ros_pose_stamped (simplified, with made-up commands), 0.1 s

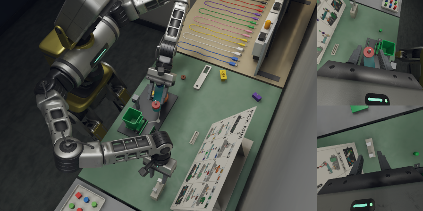R 494 -261 133, 0 -26 -97, -100 -1 0, 42. L 337 12 184, 6 -70 -71, -100 -8 -1, 48. Base. Camera 739 -546 1231, -31 43 -85, 88 48 -7
right_pose: {position: {x: 0.4935, y: -0.2613, z: 0.1326}, orientation: {x: 0.703, y: -0.699, z: 0.092, w: 0.092}}
right_gripper: {position: 0.0416}
left_pose: {position: {x: 0.3374, y: 0.0123, z: 0.1842}, orientation: {x: 0.679, y: -0.630, z: 0.280, w: 0.254}}
left_gripper: {position: 0.0480}
base: {forward: 0.0000, left: 0.0000, turn_left: 0.000}

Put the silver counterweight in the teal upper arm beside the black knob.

right_pose: {position: {x: 0.4934, y: -0.2613, z: 0.1328}, orientation: {x: 0.703, y: -0.699, z: 0.092, w: 0.092}}
left_pose: {position: {x: 0.3244, y: 0.0452, z: 0.2090}, orientation: {x: 0.649, y: -0.672, z: 0.250, w: 0.256}}
